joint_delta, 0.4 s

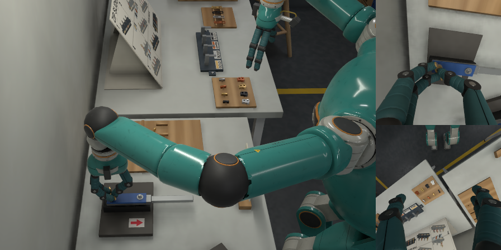R joints 126 50 -50 113 116 -111 10, 368 -53 242, 0 0 -100, 0 100 0, 126, tips 0 -75 146, 12 74 147, -12 74 147. L joints 124 92 -102 83 -73 81 -131, 536 462 74, -1 0 -100, -82 -57 1, 0, tips 0 7 142, 12 -11 147, -12 -3 144. Torso joints 362. Camera 79 996 971, 32 -65 -69, -88 -47 3

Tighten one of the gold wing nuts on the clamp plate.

R498500499501499501499500 L515499474507499486408500t500485493i500520490m500510494 T501
